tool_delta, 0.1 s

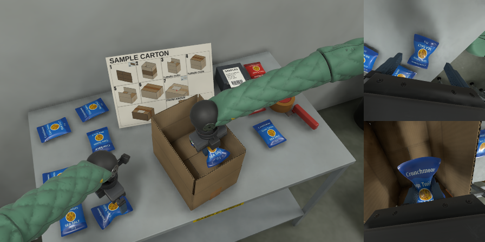R 109 918 579, 15 98 9, 84 -18 51, 30. L -212 1003 443, -1 100 0, 67 1 -74, 108. Base. Camera 1110, 1 80 60, 100 -2 0

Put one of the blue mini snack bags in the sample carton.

R500500498500501500499 L500500497500500500500 B500500500
